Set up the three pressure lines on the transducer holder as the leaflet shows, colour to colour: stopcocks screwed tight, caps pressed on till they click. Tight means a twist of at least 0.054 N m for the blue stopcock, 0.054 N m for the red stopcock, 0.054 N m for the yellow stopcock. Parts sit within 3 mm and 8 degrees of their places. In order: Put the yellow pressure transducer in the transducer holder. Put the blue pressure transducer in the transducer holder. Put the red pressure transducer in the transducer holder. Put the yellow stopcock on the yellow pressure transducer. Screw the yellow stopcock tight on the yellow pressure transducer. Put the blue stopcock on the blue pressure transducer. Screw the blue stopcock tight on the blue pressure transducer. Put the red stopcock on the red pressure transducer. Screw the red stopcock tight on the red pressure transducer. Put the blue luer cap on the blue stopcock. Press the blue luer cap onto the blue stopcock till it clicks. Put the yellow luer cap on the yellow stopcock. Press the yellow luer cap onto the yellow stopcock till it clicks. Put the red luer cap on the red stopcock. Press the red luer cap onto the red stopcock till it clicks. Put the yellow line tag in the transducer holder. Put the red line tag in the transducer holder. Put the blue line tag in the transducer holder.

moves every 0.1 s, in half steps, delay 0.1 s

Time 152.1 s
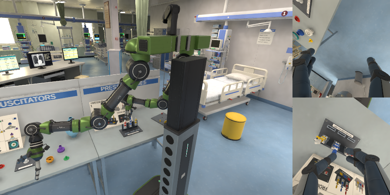C523 R463696587500600499458500409022t500480645i512519646m488519646e541640554 L340682414455588483583534455126t500575645i512427647m488427647e434624456

R502514501
R503516499
R503518499t500499501
R504518502t500498502
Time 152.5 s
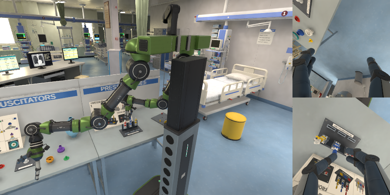C523 R463697587500600500458500409020t500482644i512519646m488519646e540639554 L340682414455588483583534455126t500575645i512427647m488427647e434624456

R504518502t500497502
Rt500496502
Rt500494503
hold
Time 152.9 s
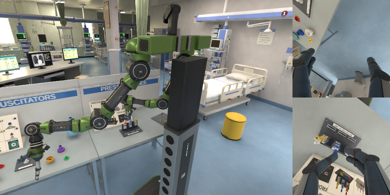C523 R463697587500600501458501409018t500483644i512519646m488519646e540639554 L341682414455588483583534455126t500575645i512427647m488427647e434624456

Rt500493503
Rt500493504
Rt500492504
hold
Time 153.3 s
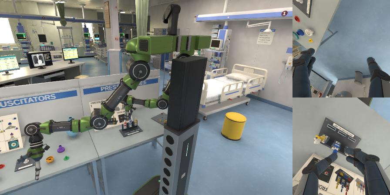C523 R462697587500600501458501409019t500482644i512519646m488519646e540639554 L340682414455588483583534455126t500575645i512427647m488427647e434624456

hold
R507502499t500492503
R510486502
R522472509t500492503
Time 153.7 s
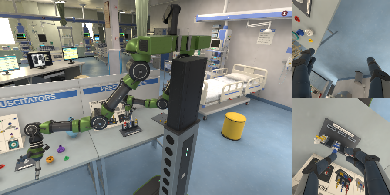C523 R463697587500600501458501409022t500480646i512519646m488519646e540639554 L340682414455588483583534455126t500575645i512427647m488427647e434624456

R540460524
R570462539499502502500t500502499
R600474556500506500500t500505498
R626490571500510500500t500506498
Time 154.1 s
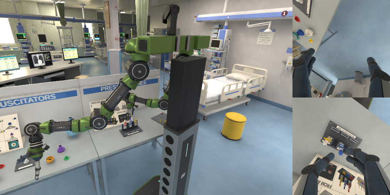C523 R468692591500600500458500409026t500475647i512519646m488519646e544641554 L340682414455588483583534455126t500575645i512427647m488427647e434624456

R641504582500514500500t500503498i500501500
R649514585500516500500t500501499
R652522587500520500500
R653526585501522498500
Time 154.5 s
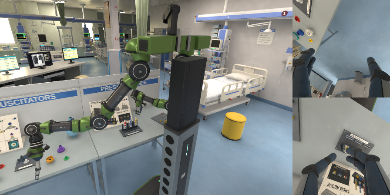C523 R489692603499600499451499413023t500479645i512520647m488519646e558644553 L340682414455588483583534455126t500575645i512427647m488427647e434624456

R654530583501524498500m500501500
R653536585503524499500
R650544586503524499500
R648556587503522499500
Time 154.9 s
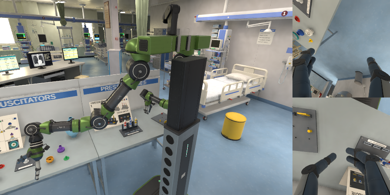C523 R512697616500600499441499419023t500479645i512520647m488520646e569645549 L340682414455588483583534455126t500575645i512427647m488427647e434624456

R642570584501520498500
R636586579501518498500
R624598572503516499500
R599608558503512499500
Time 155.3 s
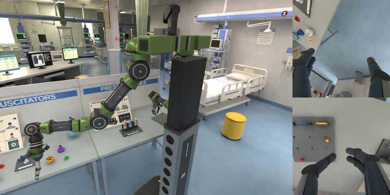C523 R533708629500600499433499426023t500479645i512520647m488520646e572645547 L340682414455588483583534455126t500575645i512427647m488427647e434624456

R572606539
R543588522
R522564509
R507538503
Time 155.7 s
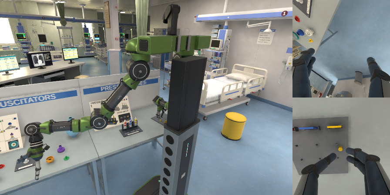C523 R544723635500600499430499429023t500479645i512520647m488520646e571645549 L340682414455588483583534455126t500575645i512427647m488427647e434624456

R504520502
hold
R502504501
hold
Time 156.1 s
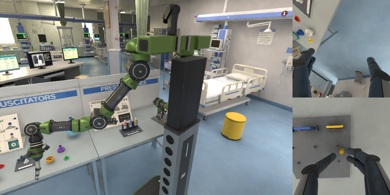C523 R545726635500600500430500429023t500479645i512520647m488520646e570645550 L340682414455588483583534455126t500575645i512427647m488427647e434624456

hold
hold
R504510500
R506520501t500504500i500496500m500496500
R508528501t500503499i500498499m500498499
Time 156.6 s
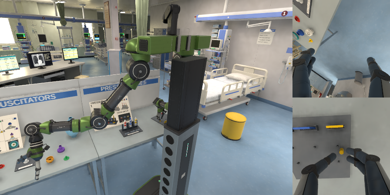C523 R545727635500600500430500429023t500479645i512520647m488520646e570645550 L340682414455588483583534455126t500575645i512427647m488427647e434624456

R506530501t500503500i500497500m500497500
R504526502t500504500i500496500m500496500
R502518501
R502510501t500504500i500496500m500496500
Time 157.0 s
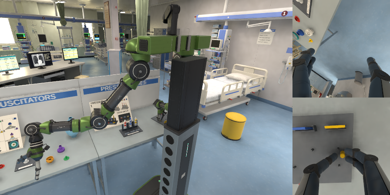C523 R545731636500600500430500429014t500484645i512516646m488516646e570645551 L340682414455588483583534455126t500575645i512427647m488427647e434624456

Rt500504500i500496500m500496500
R503502499i500496500m500496500
Rt500502499i500498499m500498499
Rt500501500i500498500m500498500
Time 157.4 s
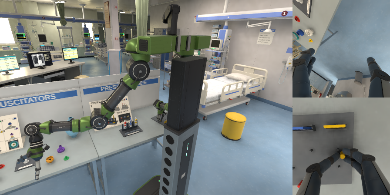C523 R545732636500600500430500429006t500488645i512511646m488512646e569645552 L340682414455588483583534455126t500575645i512427647m488427647e434624456

Rt500502500
Rt500505498i500496499m500496499
Rt500507497i500495498m500495498
hold
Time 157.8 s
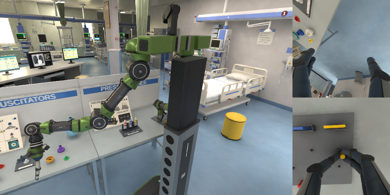C523 R545732636500600500430500429003t500490645i512510646m488510646e569645551 L340682414455588483583534455126t500575645i512427647m488427647e434624456

Ri500496498m500495498
hold
hold
R502482501m500495498
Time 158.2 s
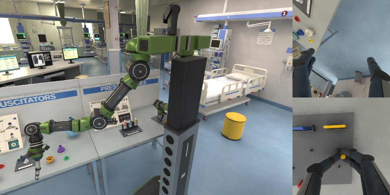C523 R545732635500600500430500429001t500491644i512509645m488510646e569645551 L340682414455588483583534455126t500575645i512427647m488427647e434624456

R500460500
R486422492499498502500
R467390480499494502500
R439372465497490501500
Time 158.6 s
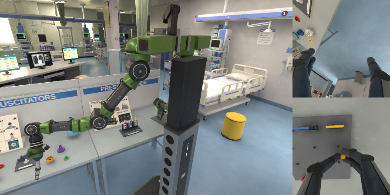C523 R544726635500600500430500429001t500491644i512509645m488510646e570645550 L340682414455588483583534455126t500575645i512427647m488427647e434624456

R415370451497484503500
R390380438495480502500
R372392428494476504500
R362410422492474503500
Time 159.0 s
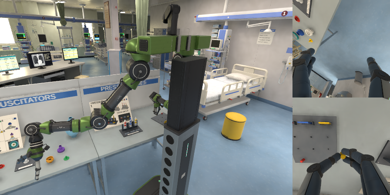C523 R531706628499600499436499423001t500491644i512509645m488510646e572645546 L340682414455588483583534455126t500575645i512427647m488427647e434624456

R354426418491472505500
R352440419491472505500
R350452419493472506500
R345464419494476504500
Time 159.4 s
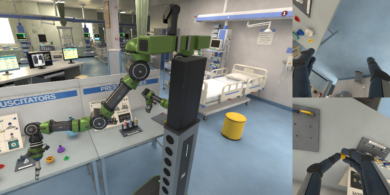C523 R509695616498600496448495415001t500491644i512509645m488510646e570645549 L340682414455588483583534455126t500575645i512427647m488427647e434624456

R345478419496480505500
R362496426497486503500
R385512438497490503500
R425524457
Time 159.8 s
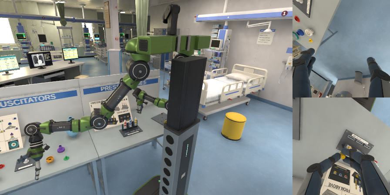C523 R486692604497600494457493410001t500491644i512509645m488510646e559644554 L340682414455588483583534455126t500575645i512427647m488427647e434624456

R458528476
R483524488t500504499i500497500m500494498
R495516496
hold
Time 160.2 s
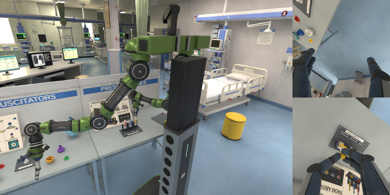C523 R478696600497600493458492409001t500491644i512509646m488510646e553643555 L340682414455588483583534455126t500575645i512427647m488427647e434624456

hold
Rm500495498
R502500501t500503499i500498499m500496498
Ri500499499
Rt500502500m500497499
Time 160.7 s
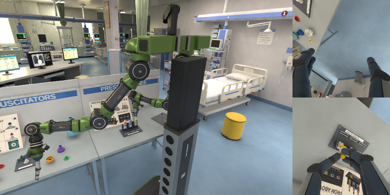C523 R478697600497600492458492409001t500490645i512509646m488509646e553643555 L340682414455588483583534455126t500575645i512427647m488427647e434624456

hold
Rt500502500i500499500
Rt500502499m500497499
R503502499497500501500
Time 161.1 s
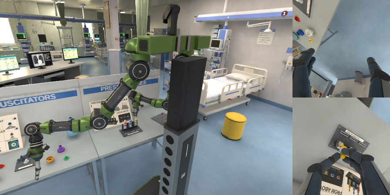C523 R478697600497600492458492409002t500490645i512509646m488510646e553643555 L340682414455588483583534455126t500575645i512427647m488427647e434624456

R503504497496500500500t500501499i500500499m500498499
R503508497494500499500i500501500m500499500
R503512499
R503514499t500502499i500499500m500498499
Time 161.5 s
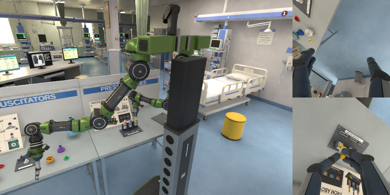C523 R478697600497600491458490410003t500490645i512510646m488510646e553643556 L340682414455588483583534455126t500575645i512427647m488427647e434624456

R502514501m500497499
R503512499
R502510501m500497499
hold
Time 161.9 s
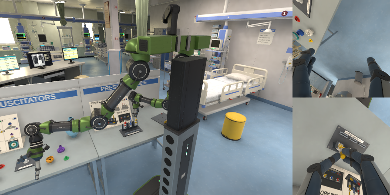C523 R478700600497599490458489410002t500490645i512510646m488510646e553643556 L340682414455588483583534455126t500575645i512427647m488427647e434624456

hold
hold
R504500500
hold
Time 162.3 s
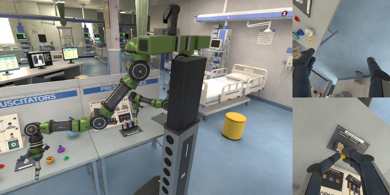C523 R478700600497599490458489410002t500490645i512510646m488510646e552643556 L340682414455588483583534455126t500575645i512427647m488427647e434624456

hold
hold
Rt500501500m500498499
Rm500499500
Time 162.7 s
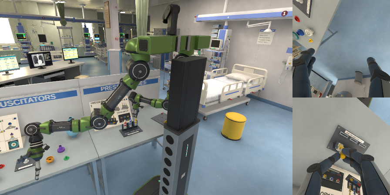C523 R478701600497599490458489410002t500490645i512510646m488510646e553643556 L340682414455588483583534455126t500575645i512427647m488427647e434624456

Rt500499500i500501500m500501500
Rt500498500i500503500m500503500
Rt500496500i500504500m500504500
Rt500495500i500505500m500505500
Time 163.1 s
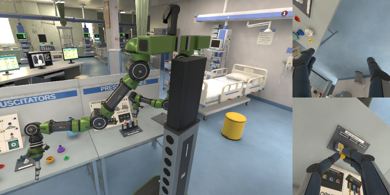C523 R478701600497599490458489410005t500488645i512511646m488512646e553643556 L340682414455588483583534455126t500575645i512427647m488427647e434624456

Rt500488500i500514500m500513500
Rt500488500
Ri500509500
hold
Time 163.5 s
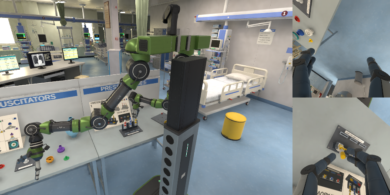C523 R478701600497599490458489410029t500477645i512523646m488523646e553643556 L340682414455588483583534455126t500575645i512427647m488427647e434624456

hold
R502496501
R503492499503500499500
R501482498512500497500t500503500i500497500m500497500
R499472493520500493500t500502500
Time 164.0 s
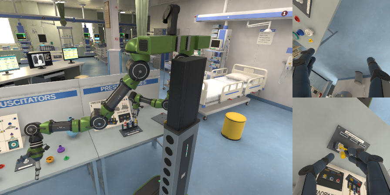C523 R478700600497599490458490410033t500474645i512525646m488525646e553643556 L340682414455588483583534455126t500575645i512427647m488427647e434624456

R495468485519500495500i500499500m500499500
R492470477t500505499i500496499m500496499
R489482474t500499500i500500501m500500501
R489492474503500499500t500502500i500498500m500498500
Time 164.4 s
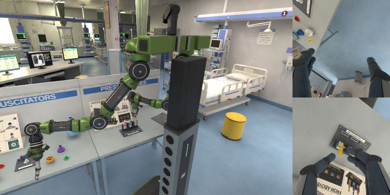C523 R477696598500600499458499409026t500478645i512522646m488522646e552643554 L340682414455588483583534455126t500575645i512427647m488427647e434624456

R492498479t500501501i500498501m500498501
R495500485t500501500i500498499m500498499
Rt500505499i500495499m500496499
Rt500501500i500499500m500499500
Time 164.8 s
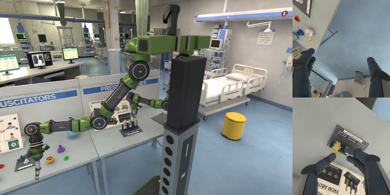C523 R476695595500600500458500409024t500479645i512520646m488520646e551643554 L340682414455588483583534455126t500575645i512427647m488427647e434624456

Rt500503499i500497499m500497499
Rt500498501i500501501m500501501
Rt500499501m500500501
Rm500501501
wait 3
R502502501
R502506501
R503510499
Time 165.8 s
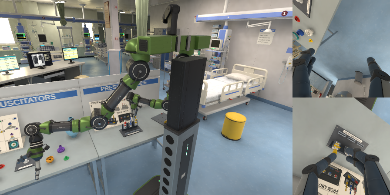C523 R476695594500600500458500409022t500480646i512519647m488519647e551643554 L340682414455588483583534455126t500575645i512427647m488427647e434624456

R504512500
R504512500
R504514502
R504516502
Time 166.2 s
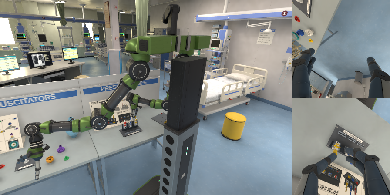C523 R476697594500600500458500409021t500480645i512519647m488519647e551643554 L340682414455588483583534455126t500575645i512427647m488427647e434624456

R504516502
R503518499
hold
R503516497t500496502
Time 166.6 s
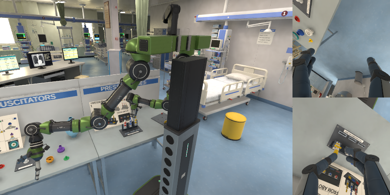C523 R476697595500600501458501409019t500482644i512519647m488519647e551642554 L340682414455588483583534455126t500575645i512427647m488427647e434624456

hold
Rt500495503
Rt500495503
Rt500494503
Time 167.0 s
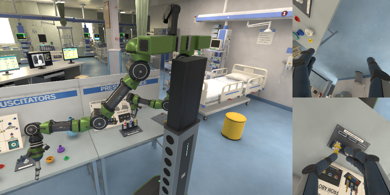C523 R475697595500600501458501409020t500482644i512519647m488519647e551642554 L340682414455588483583534455126t500575645i512427647m488427647e434624456

Rt500494503
R505518498
R505516498t500494503
R505502498
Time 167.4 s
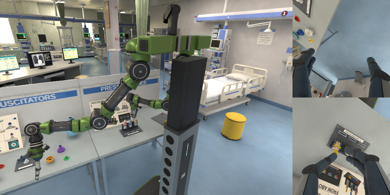C523 R475697595500600502458502409021t500481645i512519647m488519647e551642554 L340682414455588483583534455126t500575645i512427647m488427647e434624456

R506484501t500494503
R518470514
R534458532
R562460559497502501500t500502499
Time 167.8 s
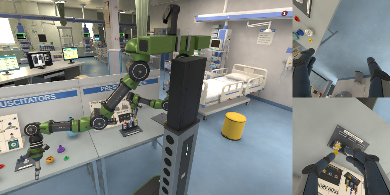C523 R476695595500600500458500409026t500476648i512519647m488519647e551643554 L340683414455588483583534455126t500575645i512427647m488427647e434624456

R586470584499506502500t500504498
R607484606500508500500
R620496621500512500500
R626508628501514498500
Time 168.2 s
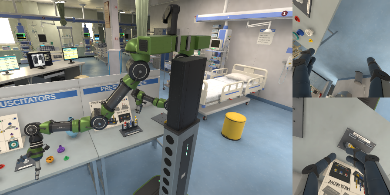C523 R488690608500600499456499410023t500479646i512519647m488519647e557644554 L340682414455588483583534455126t500575645i512427647m488427647e434624456

R625516629502516501500
R625522629503518499500
R627526630503520499500i500501500m500501500
R629532631503520499500
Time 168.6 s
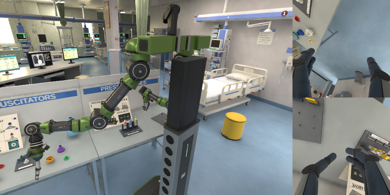C523 R507693628500600499448499414022t500479646i512519647m488519647e562644555 L340682414455588483583534455126t500575645i512427647m488427647e434624456

R628536633503522499500
R626542634503522499500
R621546634503522499500
R620552632503520499500
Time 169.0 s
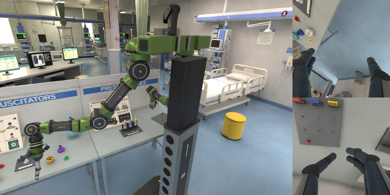C523 R526698648500600499439499421023t500479646i512520647m488520647e563644560 L340682414455588483583534455126t500575645i512427647m488427647e434624456

R618560626502518501500
R617574619500514500500
R609586612501512498500
R590598590503508499500
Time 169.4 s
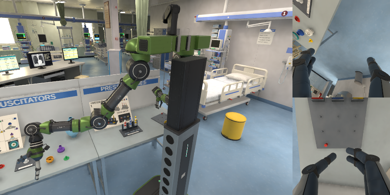C523 R544708667499600499432499427023t500479646i512520647m488520647e562641572 L340682414455588483583534455126t500575645i512427647m488427647e434624456

R568602566503506499500
R541586537
R519562517
R506536507
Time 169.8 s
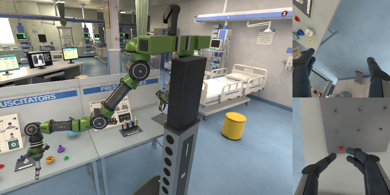C523 R554722677500600499430499429023t500479646i512520647m488520647e562636586 L340682414455588483583534455126t500575645i512427647m488427647e434624456

R501518503
R502508501
hold
hold
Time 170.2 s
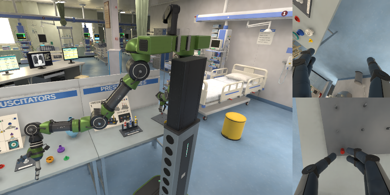C523 R554726678500600500430500429023t500479646i512520647m488520647e561635589 L340682414455588483583534455126t500575645i512427647m488427647e434624456

hold
R500512500
R499524502t500504500i500496500m500496500
R500534500t500504499i500496499m500497499
R500534500t500504500i500496500m500496500
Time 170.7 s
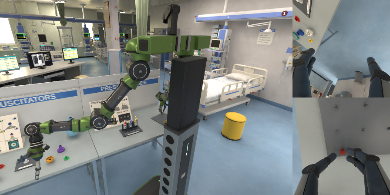C523 R554727678500600500430500429022t500480646i512520647m488519647e561634590 L340682414455588483583534455126t500575645i512427647m488427647e434624456

R503528499t500505500i500494500m500495500
R503518499t500505500
Rt500505500i500494500m500495500
Rt500503499i500498499m500498499
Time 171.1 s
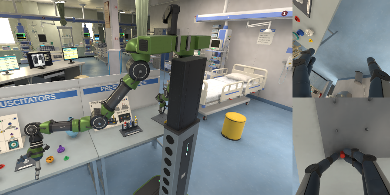C523 R554732678500600500430500429010t500486646i512513647m488514647e560632593 L340682414455588483583534455126t500575645i512427647m488427647e434624456

Rt500506498i500495498m500495498
Rt500501499i500498499m500498499
Rt500504499i500496499m500496499
Rt500505498i500496499m500495499
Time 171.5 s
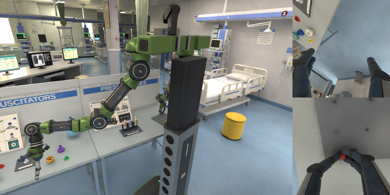C523 R554733678500600500430500429003t500490645i512510646m488511646e560632593 L340682414455588483583534455126t500575645i512427647m488427647e434624456

hold
Rm500495498
hold
hold
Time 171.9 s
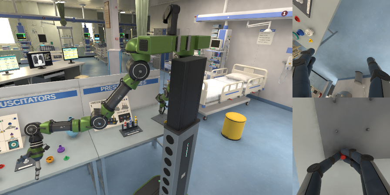C523 R554733678500600500430500429001t500491644i512508646m488511646e560632594 L340682414455588483583534455126t500575645i512427647m488427647e434624456

R500484500
R498466499
R486434487
R471410470499498502500
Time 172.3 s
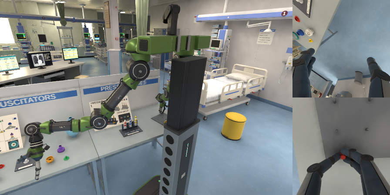C523 R554731678500600500430500429001t500491644i512508646m488510646e560633592 L340682414455588483583534455126t500575645i512427647m488427647e434624456

R447398447499496502500
R425398427499494502500
R405406407497492501500
R395414394497490501500
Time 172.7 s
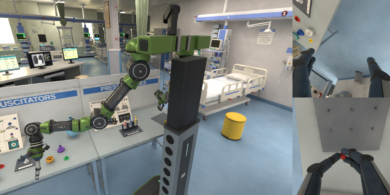C523 R547717672500600500431500428001t500491644i512508646m488510646e561639580 L340682414455588483583534455126t500575645i512427647m488427647e434624456

R387428389495488502500
R384438385495486502500
R380448384495486502500
R380452384495484502500
